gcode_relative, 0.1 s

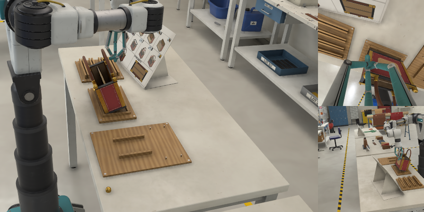R 419 218 157, -6 -3 -100, -28 -96 5, 25, tips 0 12 189, -22 -3 184, 11 -18 185. Base. Camera -138 -1256 909, 41 75 -53, 90 -43 8

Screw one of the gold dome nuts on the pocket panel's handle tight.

G91 G1 X0.0 Y0.0 Z0.0 A0.0 B0.0 C0.0 S7.5
M100 (index) 2.3 -2.1 0.2
M100 (middle) 0.2 1.3 0.0
